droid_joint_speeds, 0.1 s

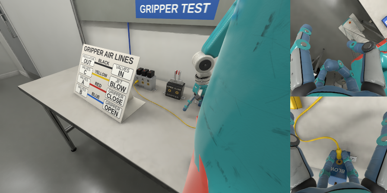R joints 23 95 -89 104 72 -41 72, 125 -593 54, -26 -12 -96, 69 -72 -9, 98, tips 0 -95 109, 95 0 109, 0 17 128, -15 0 127. L joints 113 32 -58 73 -69 115 -16, 415 47 605, 0 0 -100, 0 -100 0, 50, tips 0 32 123, 73 0 123, 0 -32 123, 17 0 79. Torso joints 661. Base. Head -57 35. Camera 123 -74 412, 44 -69 -58, -84 -54 0

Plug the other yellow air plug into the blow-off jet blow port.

[0.00, -0.01, 0.00, -0.05, 0.04, 0.01, -0.06, 0.34, 0.000, 0.000, 0.000, 0.000, 0.000, 0.000, 0.000, 0.000, 0.000, 0.000, 0.000, 0.000, 0.00, 0.00, 0.00, 0.00, 0.00, 0.00, 0.00, 0.61, 0.000, 0.000, 0.000, 0.000, 0.000, 0.000, 0.000, 0.000, 0.000, 0.000, 0.000, 0.000, 0.000, 0.000, 0.000, 0.00, 0.00, 0.00]
